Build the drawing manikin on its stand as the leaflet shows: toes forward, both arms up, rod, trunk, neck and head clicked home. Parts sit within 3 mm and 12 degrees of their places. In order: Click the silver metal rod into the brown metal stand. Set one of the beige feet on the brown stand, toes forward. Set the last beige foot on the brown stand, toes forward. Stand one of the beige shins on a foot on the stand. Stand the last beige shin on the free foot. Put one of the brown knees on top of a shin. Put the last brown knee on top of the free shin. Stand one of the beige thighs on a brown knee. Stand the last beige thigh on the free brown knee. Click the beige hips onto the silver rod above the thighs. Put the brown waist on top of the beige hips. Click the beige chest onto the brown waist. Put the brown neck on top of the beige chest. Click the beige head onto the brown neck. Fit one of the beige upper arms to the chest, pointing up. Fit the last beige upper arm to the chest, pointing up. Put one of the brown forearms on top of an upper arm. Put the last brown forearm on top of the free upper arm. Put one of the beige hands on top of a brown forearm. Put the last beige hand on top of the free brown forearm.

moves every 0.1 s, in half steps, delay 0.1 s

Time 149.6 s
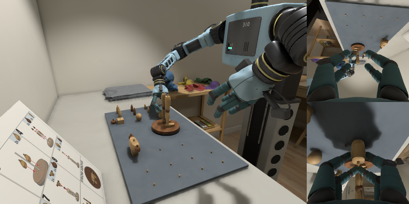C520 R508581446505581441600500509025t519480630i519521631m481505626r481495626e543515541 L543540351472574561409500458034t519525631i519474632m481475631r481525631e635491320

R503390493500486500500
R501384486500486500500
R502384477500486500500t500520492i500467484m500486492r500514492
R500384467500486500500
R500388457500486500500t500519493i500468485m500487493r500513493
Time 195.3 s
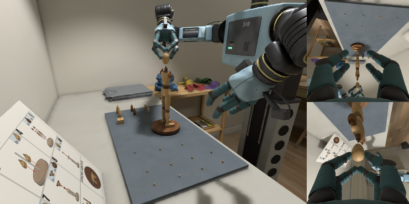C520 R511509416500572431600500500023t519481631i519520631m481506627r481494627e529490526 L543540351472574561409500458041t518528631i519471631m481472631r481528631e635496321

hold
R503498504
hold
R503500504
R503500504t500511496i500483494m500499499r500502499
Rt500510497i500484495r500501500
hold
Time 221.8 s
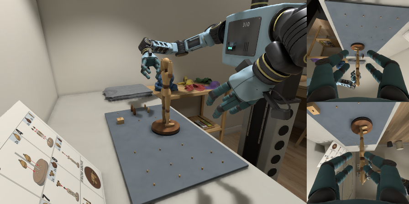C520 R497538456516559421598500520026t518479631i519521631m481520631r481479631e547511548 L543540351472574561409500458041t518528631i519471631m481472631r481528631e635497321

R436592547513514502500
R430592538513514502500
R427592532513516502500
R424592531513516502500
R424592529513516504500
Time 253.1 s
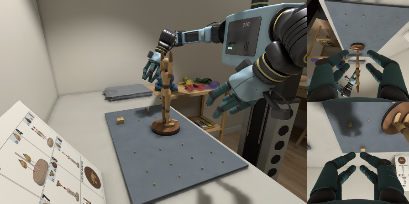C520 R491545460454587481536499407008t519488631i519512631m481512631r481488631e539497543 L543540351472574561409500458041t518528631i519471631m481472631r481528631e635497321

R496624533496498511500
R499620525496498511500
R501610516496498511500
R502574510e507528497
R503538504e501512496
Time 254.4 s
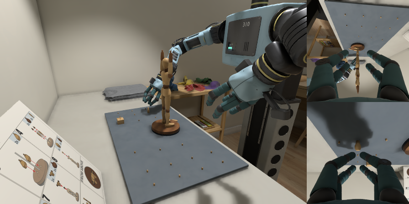C520 R490576466446581478537500407008t519488631i519512631m481512631r481488631e545508547 L543540351472574561409500458041t518528631i519471631m481472631r481528631e635496321

hold
hold
R498512500500502500500t500494500i500506500m500507500r500494500
R494524499t500490500i500511500m500511500r500490500
R491534498t500491500
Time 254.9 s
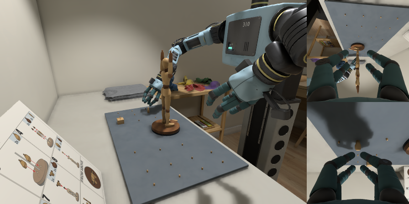C520 R490577466446581478537500407014t519484631i519515631m481515631r481485631e545508547 L543540351472574561409500458041t518528631i519471631m481472631r481528631e635496321

R491534498500502502500r500494500
R493528497
R496522499
R496512499500500500500
R500506500
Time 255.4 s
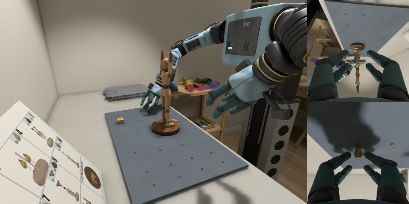C520 R488583465445581479536500407029t519477631i519523631m481523631r481477631e544511544 L543540351472574561409500458041t518528631i519471631m481472631r481528631e635496321

hold
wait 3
Rt500505500i500494500m500494500r500506500
Rt500510500m500490500r500510500
Rt500507500i500494500m500495500r500505500
Rt500505500i500494500m500495500r500506500
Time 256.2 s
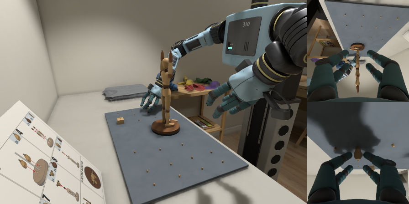C520 R487584465445581479536500407021t519482631i519519631m481518631r481482631e543512544 L543540351472574561409500458041t518528631i519471631m481472631r481528631e635496321

Rt500501500i500498500m500499500r500502500
Rt500503499i500495498m500494498r500506498
hold
Rt500504499i500494498
Rm500497499r500503499
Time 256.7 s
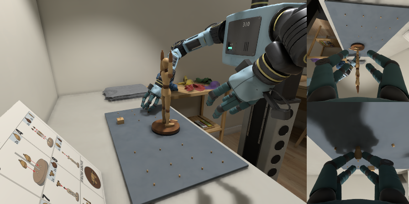C520 R487584465445581479536500407014t519486631i519516631m481512630r481489630e543512544 L543540351472574561409500458041t518528631i519471631m481472631r481528631e635496321

hold
Rr500501500
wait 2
R500482502
R502462500
R504432497e496470509
R506406491e491460508
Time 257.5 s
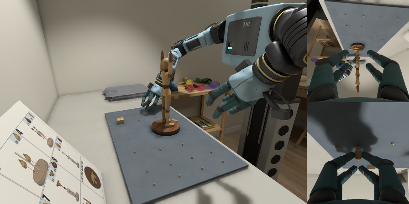C520 R487581465445581479536500407013t519486631i519516631m481509629r481491629e544511544 L543540351472574561409500458041t518528631i519471631m481472631r481528631e635496321

R508386480e486454503
R511376471
R515372463
R517374458500502500500
R520374454
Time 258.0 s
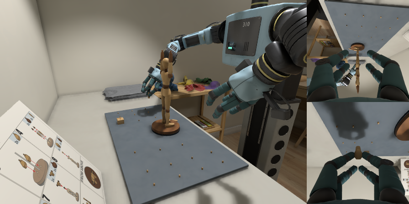C520 R489558461445581479536500407013t519486631i519516631m481509629r481491629e541502545 L543540351472574561409500458041t518528631i519471631m481472631r481528631e635496321

R520374454e467460464
R519374452e466454460
R520374454e465448454 Le500502500
R520374454e466446449
R520374454
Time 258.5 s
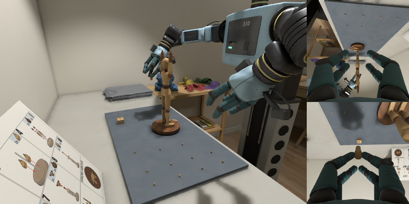C520 R493532451445581479535500406013t519486631i519516631m481509629r481491629e534493538 L543540351472574561409500458041t518528631i519471631m481472631r481528631e635496321

R519374452
R519376450
R524384443
R529394429
R536416412
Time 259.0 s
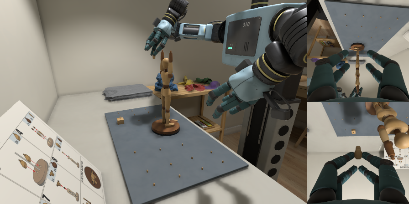C520 R496505440445581479535500406013t519486631i519516631m481509629r481491629e528482525 L543540351472574561409500458041t518528631i519471631m481472631r481528631e635497321

R541436396
R548460387e498454382
R552478388
R554504408
R549522438498502500500
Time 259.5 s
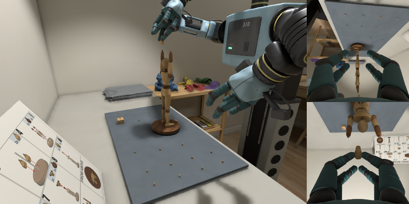C520 R505492418445581480535501406013t519486631i519516631m481509629r481491629e526471501 L543540350472574561409500458041t518528631i519471631m481472631r481528631e635496321

R534522467
R518514488498500500500
hold
R503500504
hold
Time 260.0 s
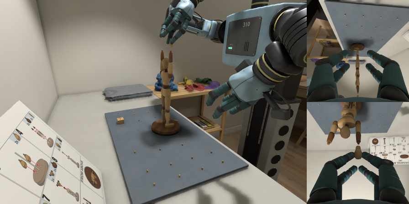C520 R511495409445581480534500406013t519486631i519516631m481509629r481491629e527471493 L543540351472574561409500458041t518528631i519471631m481472631r481528631e635496321

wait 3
R503500504
hold
hold
R503504504
R504510501
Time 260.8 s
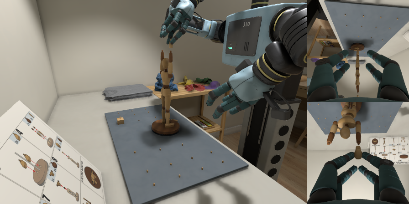C520 R511496409445581480534500406013t519486631i519516631m481509629r481491629e527471493 L543540350472574561409500458041t518528631i519471631m481472631r481528631e635496321

hold
hold
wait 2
R503504504
R502510502
R502514502
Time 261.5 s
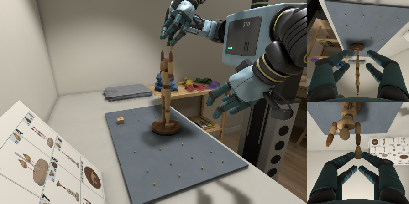C520 R512497409445581480534500406013t519486631i519516631m481509629r481491629e527472493 L543540350472574561409500458041t518528631i519471631m481472631r481528631e635496321

R500514502
R501510504
hold
hold
hold
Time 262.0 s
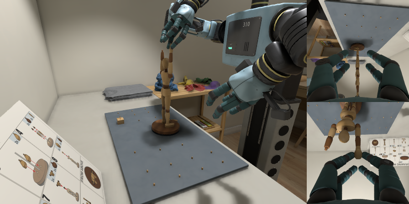C520 R512500409445581480534500406013t519486631i519516631m481509629r481491629e527473493 L543540350472574561409500458041t518528631i519471631m481472631r481528631e635496321

Ri500497499
Rt500501500i500499500
Rt500499500i500501500m500501500r500499500
Rt500496500i500503500m500504500r500496500
Rt500495500i500505500m500506500r500494500
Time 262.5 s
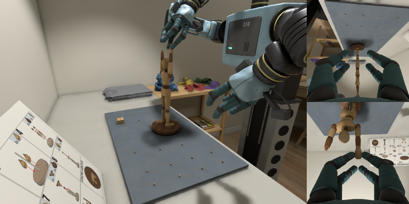C520 R512500409445581480534500406015t519486631i519517631m481509629r481491629e527473493 L543540350472574561409500458041t518528631i519471631m481472631r481528631e635496321

Rt500494500i500506500m500509501r500491501
Ri500503500m500508502r500492502
Rr500494502
Rm500504501r500496501
hold
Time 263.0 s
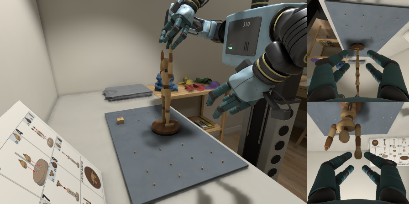C520 R512500409445581480534500406027t519479631i519522631m481519631r481481631e527473493 L543540350472574561409500458041t518528631i519471631m481472631r481528631e635496321

hold
R489476498500502498500
R476452492501502496500
R458424492502502491500
R445416498504502489500
R440446526504502487500
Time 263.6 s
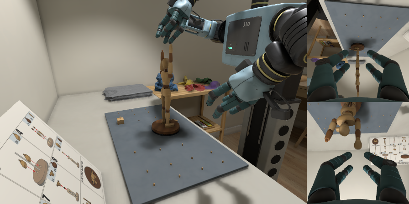C520 R508493408447583481534500406027t519479631i519522631m481521631r481479631e528470491 L543540351472574561409500458041t518528631i519471631m481472631r481528631e635496321

R441490556504502487500
R452538580506502487500
R462564591506502487500
R472578591505502485500
R476582590505502485500
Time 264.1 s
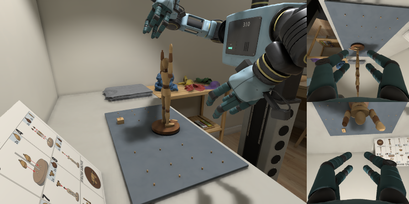C520 R496492418455588485532500405027t519479631i519522631m481521631r481479631e526471498 L543540351472574561409500458041t518528631i519471631m481472631r481528631e635496321

R478584588505502485500
R478584590505502485500
R476582590507502484500
R478584590507502484500
R491590579505502485500
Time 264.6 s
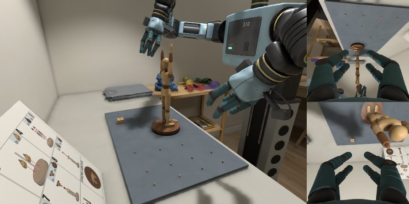C520 R491510437465593488531500405027t519479631i519522631m481521631r481479631e526482515 L543540350471574561409500458041t518528631i519471631m481472631r481528631e635496321

R507596568505502485500
R531598543505502485500
R551598523505502485500
R567596501505502485500
R577592489505502483500
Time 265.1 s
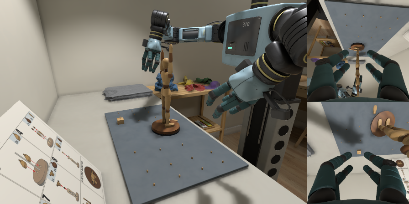C520 R494531449476597492530500405027t519479631i519522631m481521631r481479631e529492526 L543540351472574561409500458041t518528631i519471631m481472631r481528631e635496321

R582590482505502483500
R582590482505502483500e499536482
R582590482505502485500
R582590480505502485500
R582588482505502485500
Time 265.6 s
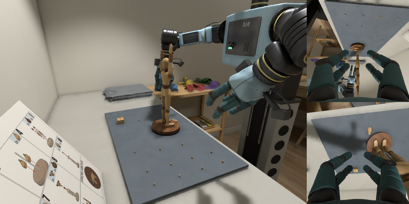C520 R511551446487599497528500404027t519479631i519522631m481521631r481479631e529500524 L543540350472574561409500458041t518528631i519471631m481472631r481528631e635497321

R582588480503502483500
R580590481503502483500
R574594482503502483500
R554594484503502485500
R534590485504502487500
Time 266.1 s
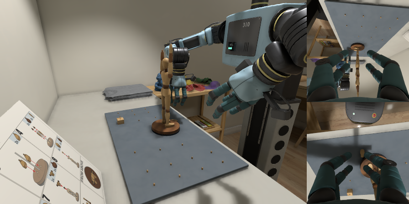C520 R528571441499600500527501404027t519479631i519522631m481521631r481479631e530511518 L543540350472574561409500458041t518528631i519471631m481472631r481528631e635497321

R517564491
R507532497499500496500
hold
hold
hold
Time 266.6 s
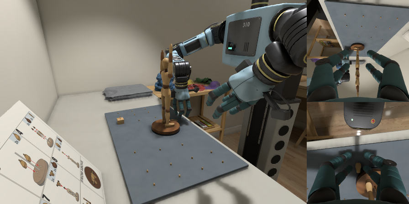C520 R532583439505600502526501404027t519479631i519522631m481521631r481479631e531517514 L543540350472574561409500458041t518528631i519471631m481472631r481528631e635497321

hold
hold
R500500502
R498500500
hold
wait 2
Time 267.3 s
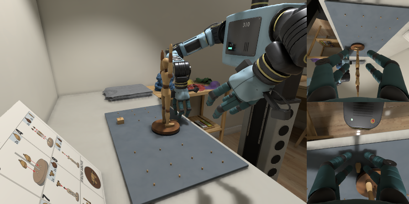C520 R532583439505600502526500403027t519479631i519522631m481521631r481479631e531517514 L543540351472574561409500458041t518528631i519471631m481472631r481528631e635497321

hold
R496512501500498500500
R492526500
R487534498
R489530498
R494518499
